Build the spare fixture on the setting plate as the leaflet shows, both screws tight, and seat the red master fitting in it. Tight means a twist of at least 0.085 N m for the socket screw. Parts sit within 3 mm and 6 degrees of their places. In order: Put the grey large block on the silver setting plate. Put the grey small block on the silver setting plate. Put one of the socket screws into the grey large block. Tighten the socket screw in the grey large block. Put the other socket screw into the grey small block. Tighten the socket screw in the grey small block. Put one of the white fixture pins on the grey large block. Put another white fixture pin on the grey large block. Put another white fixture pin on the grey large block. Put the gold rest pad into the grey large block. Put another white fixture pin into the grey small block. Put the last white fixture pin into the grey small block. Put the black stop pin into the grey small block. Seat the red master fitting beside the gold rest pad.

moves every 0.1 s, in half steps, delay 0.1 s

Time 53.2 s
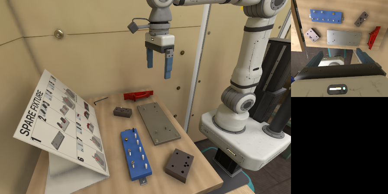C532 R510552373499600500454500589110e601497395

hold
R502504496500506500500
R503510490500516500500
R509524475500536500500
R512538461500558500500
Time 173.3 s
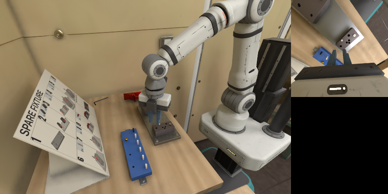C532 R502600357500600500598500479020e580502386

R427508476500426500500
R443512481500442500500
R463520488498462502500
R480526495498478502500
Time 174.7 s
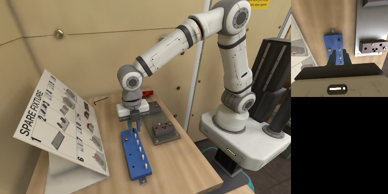C532 R487607352500600500595500532020e566508382

R500528500
R500522500
R500514500
hold
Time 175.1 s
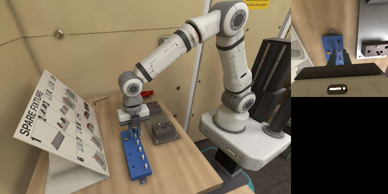C532 R487612352500600500595500532020e564510381

R500502500
R500500500500500500480
hold
hold
hold
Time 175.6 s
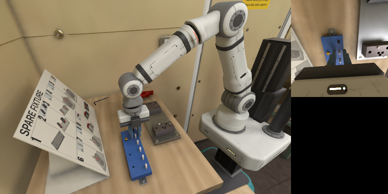C532 R487613352500600500595500532015e564510381

hold
hold
hold
hold
R500488500
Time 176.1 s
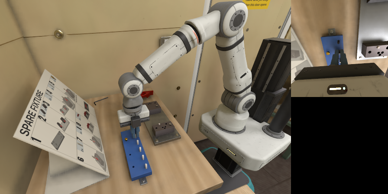C532 R487613352500600500595500532005e564510381

R500474500
R500450502
R502434504500498500500
R505426516500486500500
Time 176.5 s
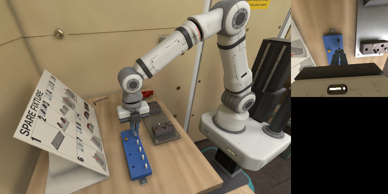C532 R487606353500600500595500532005e566509381

R512436535500472500500
R518456563500450500500
R525478585500430500500
R530490598500416500500
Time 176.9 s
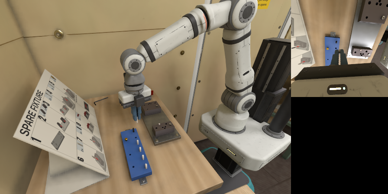C532 R490595364500600500580500560005e575504388

R532494606500410500500
R532494610502408500500
R530496610502408500500
R530496606502410500500
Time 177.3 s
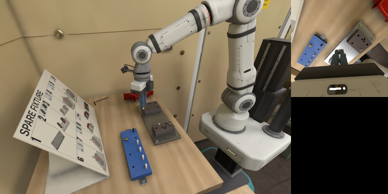C532 R495594383499600500537501593005e581501393

R530496600500414498500
R527498587502424498500
R520504569502440500500
R513516543502462500500
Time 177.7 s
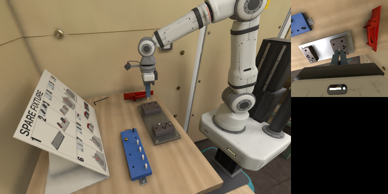C532 R501593402500600500482500598005e587499398

R507524524500480500500
R501522510500492500500
R500514504
R500506500
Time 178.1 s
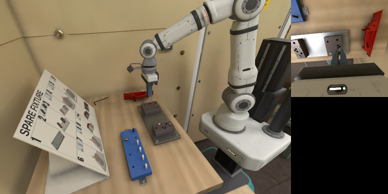C532 R502597406500600500469500595005e587499400

hold
hold
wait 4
R500508500
R500516500500498500500
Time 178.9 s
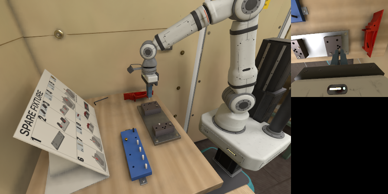C532 R502598406500600500469500595005e587500400

R500524500
R498526502
R498524502
R500520500
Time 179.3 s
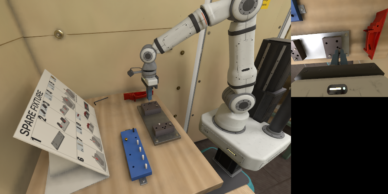C532 R502603406500600500468500595005e585500400

R500516500
R500516500
R500514500
R500510500
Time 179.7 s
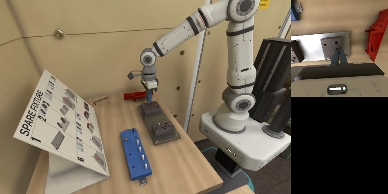C532 R502607406500600500468500595005e582501400

R500504500
R500502500
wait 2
R500500500500500500515
hold
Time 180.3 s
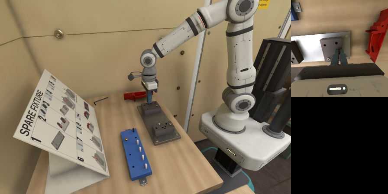C532 R502607406500600500468500595007e582501400

hold
hold
R500494500
R500484500
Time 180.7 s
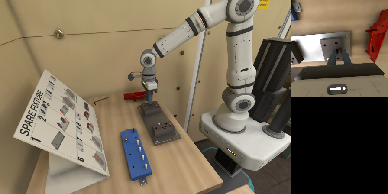C532 R502607406500600500468500595020e582501400

R500464496
R497446488
R494446468
R487464443
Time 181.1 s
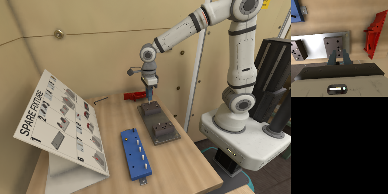C532 R502599405500600500468500595020e585500399

R481488415
R476502397
R476508389
R473510385
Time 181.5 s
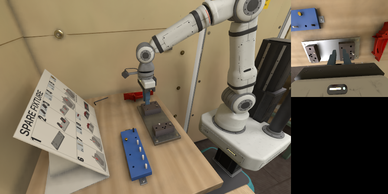C532 R497597385500600500468500595020e582501394

R473510385500500500500
R473512385
R474510387
R474510391
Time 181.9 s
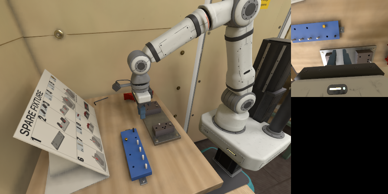C532 R493599364500600501468499595020e577503389

R477510405
R482514423
R489518447
R492524468
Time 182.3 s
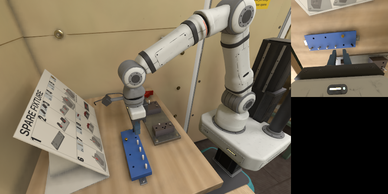C532 R489602345500600501468499595020e568508379

R497524486
R498518496
R500508500
hold
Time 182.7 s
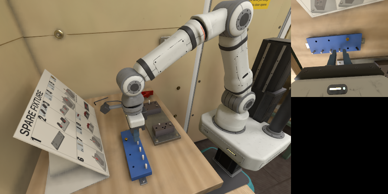C532 R488606344500600500468500595020e566509378

hold
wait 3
R500510498
R500520498
R500528498
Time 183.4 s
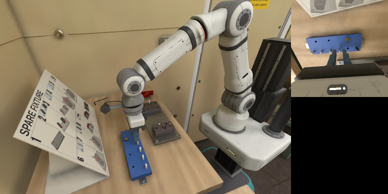C532 R488606344500600500468500595020e566509378

R500528500
R500522500
R500514500
hold
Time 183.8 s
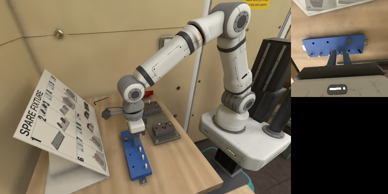C532 R488612343500600500468500595020e564510377

hold
hold
R500500500500500500480
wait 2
R500498500
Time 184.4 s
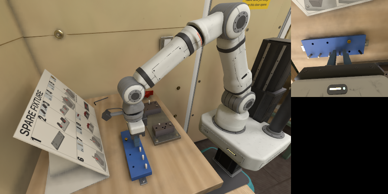C532 R488612343500600500468500595020e564511377

hold
hold
hold
hold
R500488500
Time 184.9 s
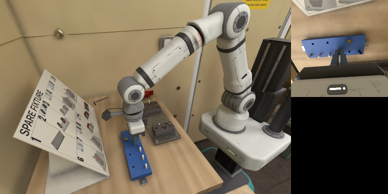C532 R488612343500600500468500595005e564511377

R500472500
R502448500
R502432504
R505428520500494500500
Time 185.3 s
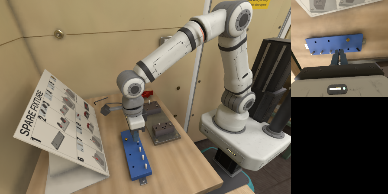C532 R488605343500600500468500595005e566509378

R508436540500486500500
R514458569500478498500
R519480593500470498500
R522494611500464500500
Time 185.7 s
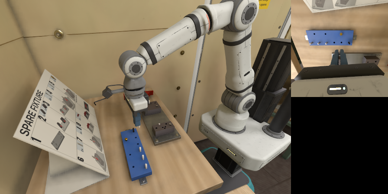C532 R490594353500600500458500591005e572506383

R525494617500460500500
R527494619500460500500
R527496619502460500500
R525496619502460500500
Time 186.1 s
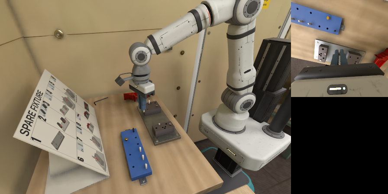C532 R495593376500600499435501576005e580502391

R522496611502462500500
R519498595502468500500
R516504575502474500500
R511514549502482500500
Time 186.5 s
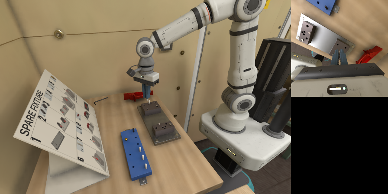C532 R499593397500600500418500558005e586500397

R506524528
R501522510500496500500
R500514504
R500508502
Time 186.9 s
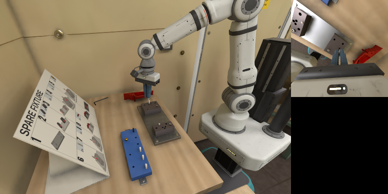C532 R500597402500600500415500552005e585500399

hold
hold
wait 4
R502510500
R502522498
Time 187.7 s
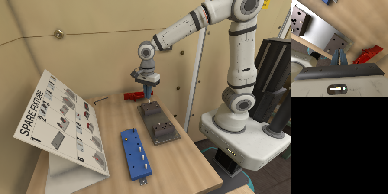C532 R500598403500600500415500552005e585500399

R500530498
R500528500
R500526500
R502522500
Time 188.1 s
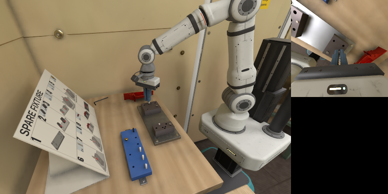C532 R500603402500600500415500552005e583501399

R500518500
R500514500
hold
hold
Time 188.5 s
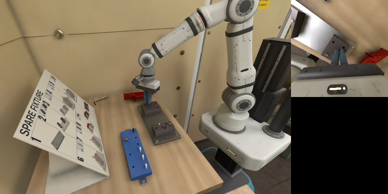C532 R500606402500600500415500552005e581501399

hold
R500500500500500500515
hold
hold
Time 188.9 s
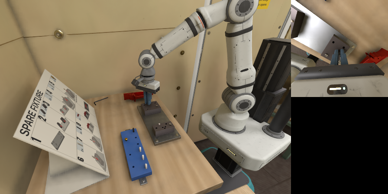C532 R500607402500600500415500552016e581501399

hold
R500494500
R500482500
R500464494500502500500
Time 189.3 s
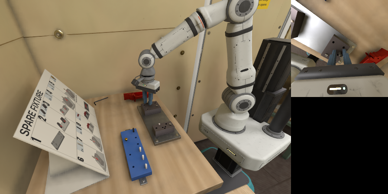C532 R500605402500600500415500552020e582501399

R499446484500506500500
R496448462500512500500
R494468434500520500500
R491492408500526500500
